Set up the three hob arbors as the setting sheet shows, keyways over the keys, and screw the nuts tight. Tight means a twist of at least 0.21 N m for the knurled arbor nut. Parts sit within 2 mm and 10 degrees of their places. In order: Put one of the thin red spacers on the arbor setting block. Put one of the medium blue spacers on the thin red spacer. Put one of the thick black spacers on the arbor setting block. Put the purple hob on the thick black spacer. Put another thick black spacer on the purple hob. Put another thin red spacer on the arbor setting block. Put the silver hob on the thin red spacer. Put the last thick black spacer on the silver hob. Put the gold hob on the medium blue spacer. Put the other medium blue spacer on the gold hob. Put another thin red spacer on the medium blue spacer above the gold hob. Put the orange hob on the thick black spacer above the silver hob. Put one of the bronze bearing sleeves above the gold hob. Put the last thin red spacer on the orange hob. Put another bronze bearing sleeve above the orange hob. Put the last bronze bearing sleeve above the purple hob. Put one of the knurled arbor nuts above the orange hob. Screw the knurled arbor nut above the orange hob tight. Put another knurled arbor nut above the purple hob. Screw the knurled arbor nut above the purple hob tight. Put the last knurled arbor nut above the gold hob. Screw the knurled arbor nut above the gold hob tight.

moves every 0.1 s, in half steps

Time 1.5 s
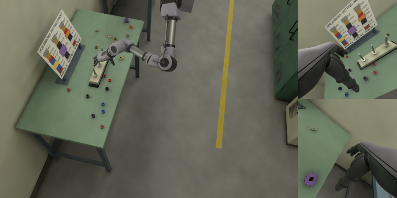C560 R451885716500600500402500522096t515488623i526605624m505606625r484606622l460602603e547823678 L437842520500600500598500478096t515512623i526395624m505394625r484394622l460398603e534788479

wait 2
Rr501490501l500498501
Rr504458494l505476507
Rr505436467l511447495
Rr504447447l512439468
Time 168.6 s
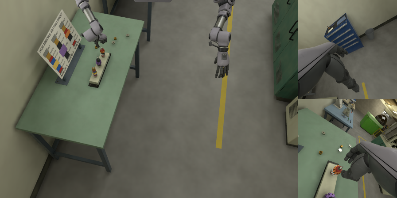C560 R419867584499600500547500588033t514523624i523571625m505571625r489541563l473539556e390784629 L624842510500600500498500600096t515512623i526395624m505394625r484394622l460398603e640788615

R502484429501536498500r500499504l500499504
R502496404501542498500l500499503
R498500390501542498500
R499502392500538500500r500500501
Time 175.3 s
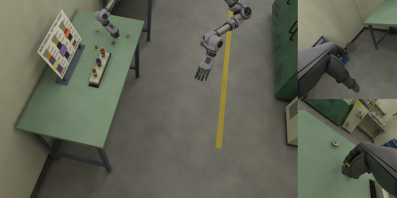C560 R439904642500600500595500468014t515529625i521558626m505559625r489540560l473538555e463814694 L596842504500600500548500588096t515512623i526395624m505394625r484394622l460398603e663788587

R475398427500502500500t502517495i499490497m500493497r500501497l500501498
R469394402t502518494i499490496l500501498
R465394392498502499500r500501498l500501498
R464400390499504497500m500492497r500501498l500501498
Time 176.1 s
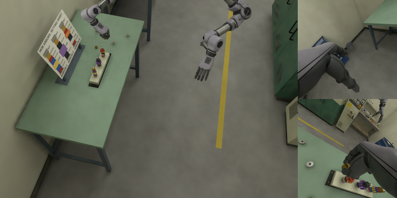C560 R425868601500600500594500465013t515530624i521558626m505559625r488542556l472539551e452814668 L596842504500600500548500588096t515512623i526395624m505394625r484394622l460398603e663788587

R469494406500502500500
R479498434
R489500463
R495502488
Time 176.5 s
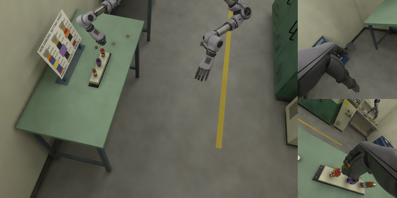C560 R421867587501600500593499464013t515530624i521558626m505559625r488542556l472539551e451812649 L596842504500600500548500588096t515512623i526395624m505394625r484394622l460398603e663788587

hold
hold
hold
hold
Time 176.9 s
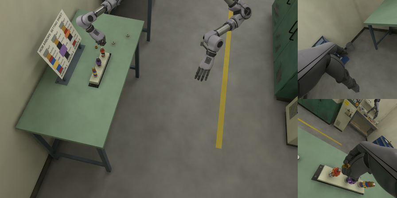C560 R420867586500600500593500464013t515530624i521558626m505559625r488542556l472539551e451812648 L596842504500600500548500588096t515512623i526395624m505394625r484394622l460398603e663788587

R500504500500508500500
R500508500500516500500
R501510503500520500500
R501510503500522500500
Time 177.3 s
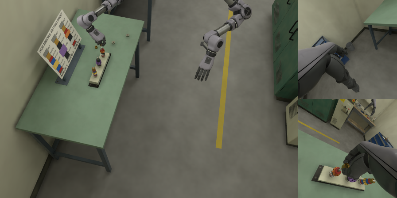C560 R420868586500600500590500456013t515530624i521558626m505559625r488542556l472539551e452813651 L596842504500600500548500588096t515512623i526395624m505394625r484394622l460398603e663788587

R502510501500516500500
R502510501500510500500
R501514498
R500518500
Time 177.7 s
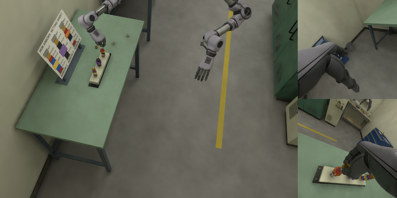C560 R421871586500600500585500448013t515530624i521558626m505559625r488542556l472539551e453813653 L596842504500600500548500588096t515512623i526395624m505394625r484394622l460398603e663788587

R500520500
R500522500
R500526500
R500528500
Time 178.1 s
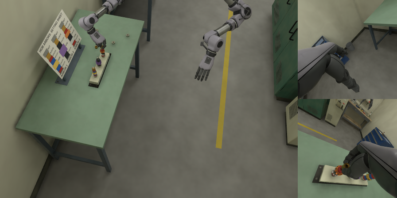C560 R421876586500600500586500448013t515530624i521558626m505559625r488542556l472539551e453814651 L596842504500600500548500588096t515512623i526395624m505394625r484394622l460398603e663788587

R500524500499500502500
R499516502
R499512502
R499510502
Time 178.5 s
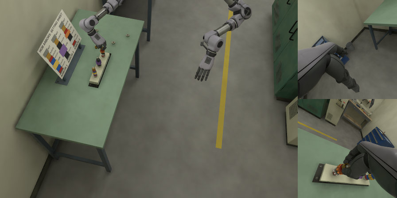C560 R421880586500600500586500448013t515530624i521558626m505559626r488542556l472539551e454814650 L596842504500600500548500588096t515512623i526395624m505394625r484394622l460398603e663788587

hold
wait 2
Rt502509498i500495499m500495498
Rt501500500i500499500m500499500
Rt500499500i500501500m500501500
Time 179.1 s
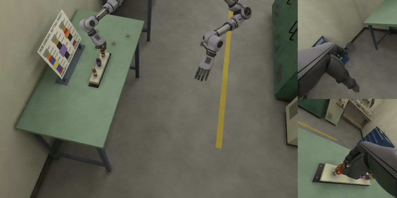C560 R421880586500600500586500448015t515529624i521559626m505560626r488542556l472539551e454814650 L596842504500600500548500588096t515512623i526395624m505394625r484394622l460398603e663788587

R499498502
R499490502t500499500i500501500m500501500
R500476500i500501500m500501500
R500452500t500495499i501505499m500504499r500500501
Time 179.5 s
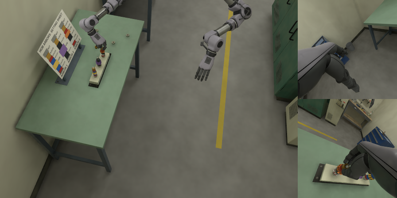C560 R421878586499600500585500448018t515528624i522560626m505562626r488542556l472539551e454814651 L596842504500600500548500588096t515512623i526395624m505394625r484394622l460398603e663788587

R497434501500502500500t500493500i501511499m500510499r500499505l500499504
R492442512501512498500t500492500i501512499m500510499r500497506
R483464528501524498500t500495501i501508500r500498507l500500506
R465492556501540498500t500499500m500502500r500499506l500499505
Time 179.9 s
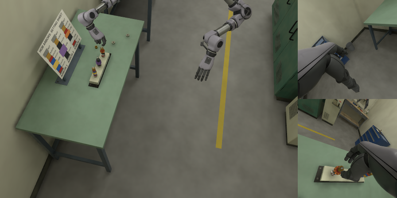C560 R419867589500600500581501441036t515520624i523572625m505572625r489540562l473538555e451813660 L596842504500600500548500588096t515512623i526395624m505394625r484394622l460398603e663788587

R451520579498552499500
R442556595498560499500
R442582595498562499500l500500501
R447598586498560499500
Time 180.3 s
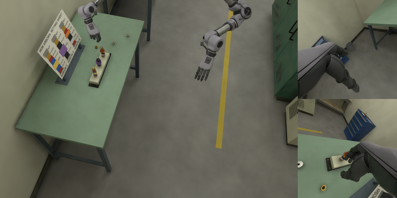C560 R408876607500600500551500414036t515521624i523572625m505572625r489540566l473538559e447808682 L596842504500600500548500588096t515512623i526395624m505394625r484394622l460398603e663788587

R455606574499556502500
R470602547499542502500
R486594523499528502500
R496566505499514502500
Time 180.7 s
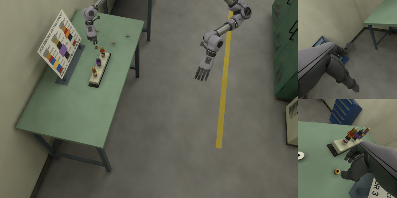C560 R401897617501600500522499402036t515521624i523572625m505572625r489540566l473538559e450810683 L596842504500600500548500588096t515512623i526395624m505394625r484394622l460398603e663788587

R499540502
R497516501
R500506500
hold
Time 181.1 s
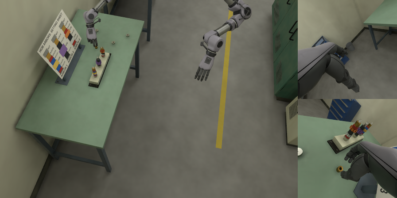C560 R401902618500600500520500402036t515521624i523572625m505572625r489540566l473538559e451812679 L596842504500600500548500588096t515512623i526395624m505394625r484394622l460398603e663788587

hold
hold
R500508500500504500500
R500520500500510500500t500501500i500499500m500498500
R501540498500518500500t500504500i500495500m500495500
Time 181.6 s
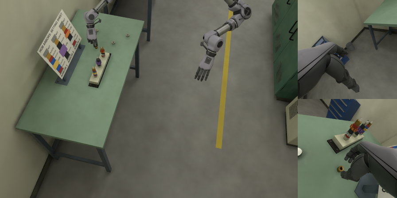C560 R401904618500600500517500401036t515521624i523572625m505572625r489540566l473538559e451812678 L596842504500600500548500588096t515512623i526395624m505394625r484394622l460398603e663788587

R501554498500522500500
R503546499500520500500t500504500i500495500m500495500
R501528498502514501500t500503500i500495500m500495500
R498514499t500503500i500495500m500495500
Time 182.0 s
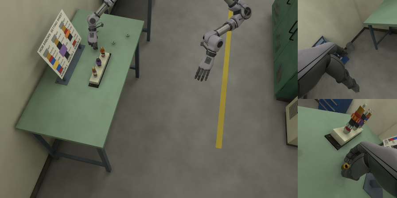C560 R402913617501600500503500400025t515526624i522566625m505566625r489540566l473538559e453814672 L596842504500600500548500588096t515512623i526395624m505394625r484394622l460398603e663788587

R498506499499502502500t500503500i500495500m500495500
Rt500504500i500495500m500495500
Rt500504500i500495500m500495500
Rt500504500i500495500m500495500
